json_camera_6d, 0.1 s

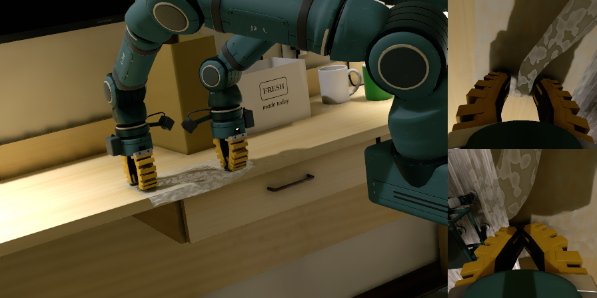R 19 31 1569, 14 96 26, -51 -16 85, 0. L -169 66 1532, 14 96 26, 51 15 -85, 32. Camera 444, -14 -96 -26
{"right": {"position": [0.019, 0.031, 1.569], "rotation": [-0.849, 0.246, -0.468, -0.511, -0.155, 0.845], "gripper": 0.000}, "left": {"position": [-0.169, 0.066, 1.532], "rotation": [0.848, -0.250, 0.467, 0.511, 0.153, -0.846], "gripper": 0.032}}

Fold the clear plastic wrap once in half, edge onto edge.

{"right": {"position": [0.020, 0.034, 1.570], "rotation": [-0.849, 0.248, -0.466, -0.509, -0.153, 0.847], "gripper": 0.000}, "left": {"position": [-0.169, 0.069, 1.533], "rotation": [0.849, -0.250, 0.465, 0.509, 0.152, -0.848], "gripper": 0.030}}
